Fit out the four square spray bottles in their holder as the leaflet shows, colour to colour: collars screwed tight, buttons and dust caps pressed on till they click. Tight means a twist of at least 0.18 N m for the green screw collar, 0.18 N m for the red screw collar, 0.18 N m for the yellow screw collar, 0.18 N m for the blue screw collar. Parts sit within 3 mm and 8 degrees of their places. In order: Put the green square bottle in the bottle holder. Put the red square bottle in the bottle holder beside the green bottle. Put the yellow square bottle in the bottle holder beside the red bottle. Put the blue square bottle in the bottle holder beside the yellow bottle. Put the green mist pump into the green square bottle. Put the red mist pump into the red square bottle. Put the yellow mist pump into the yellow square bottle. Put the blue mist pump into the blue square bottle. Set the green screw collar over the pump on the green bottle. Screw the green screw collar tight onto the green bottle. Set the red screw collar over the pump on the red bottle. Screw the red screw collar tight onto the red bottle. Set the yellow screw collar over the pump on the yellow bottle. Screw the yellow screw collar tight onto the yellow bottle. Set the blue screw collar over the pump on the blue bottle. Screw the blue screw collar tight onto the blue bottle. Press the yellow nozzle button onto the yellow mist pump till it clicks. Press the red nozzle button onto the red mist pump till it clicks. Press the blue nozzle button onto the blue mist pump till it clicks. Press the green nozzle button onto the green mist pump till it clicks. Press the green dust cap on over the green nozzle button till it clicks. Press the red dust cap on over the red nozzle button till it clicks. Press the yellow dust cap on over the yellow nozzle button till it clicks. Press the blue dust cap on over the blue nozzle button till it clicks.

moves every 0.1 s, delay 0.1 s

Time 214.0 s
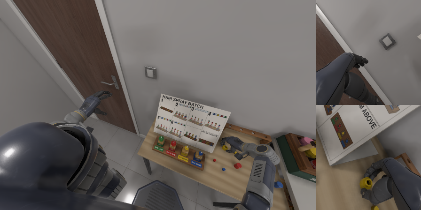C548 R617678312500600499475501597024t515528624i523568625m506567624r490540564l478539557e579631229 L433609347526571566474571434096t515512623i521394624m504394625r487393622l472396602e457634257

Rt501512497i499493498m500494498r500500497l501501498
R500498499t501511497i499493499l500500498
R500490499r500500497l500500498
R499479498500498500500l500500498
R496469494500492500500r500501497l500501498
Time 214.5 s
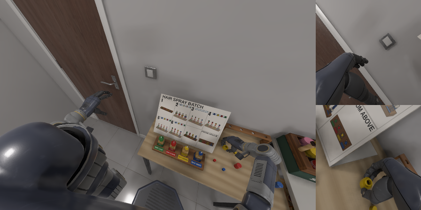C548 R617676312500600499475501597023t515529624i523567625m506567624r490540560l479540554e579631229 L432609347526571566474571434096t515512623i521394624m504394625r487393622l472396602e457634257

R494464490500487500500
R492464489500484500500e513495501
R489467490500482500500r500501498l500501498
R485471490500481500500
R480475489499481500500
